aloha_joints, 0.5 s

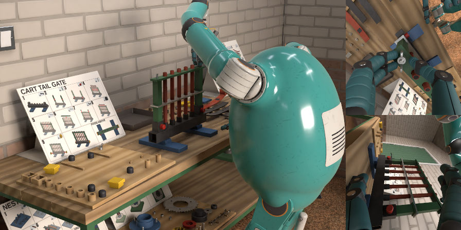R joints 70 81 -124 117 45 70 -10, 287 -174 962, 23 95 21, -24 -16 96, 126, tips 0 -75 146, 12 74 147, -12 74 147. L joints 126 4 -72 40 -72 102 -155, 439 -170 1154, 0 0 -100, -77 64 0, 19, tips 0 18 146, 12 -18 147, -12 -18 146. Torso joints 481. Base. Camera -721 1568 1523, 58 -77 -28, -80 -60 -1
[2.203, 0.071, -1.260, 0.696, -1.250, 1.777, -2.703, 0.15, 0.000, 0.018, 0.146, 0.012, -0.018, 0.147, -0.012, -0.018, 0.146, 1.215, 1.411, -2.166, 2.037, 0.785, 1.225, -0.183, 1.00, 0.000, -0.075, 0.146, 0.012, 0.074, 0.147, -0.012, 0.074, 0.147, 0.481, 0.000, 0.000, 0.000]

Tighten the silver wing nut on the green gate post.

[2.226, 0.054, -1.259, 0.645, -1.247, 1.802, -2.704, 0.32, 0.000, 0.029, 0.146, 0.012, -0.028, 0.147, -0.012, -0.028, 0.146, 1.214, 1.411, -2.167, 2.036, 0.785, 1.226, -0.183, 1.00, 0.000, -0.075, 0.146, 0.012, 0.074, 0.147, -0.012, 0.074, 0.147, 0.481, 0.000, 0.000, 0.000]
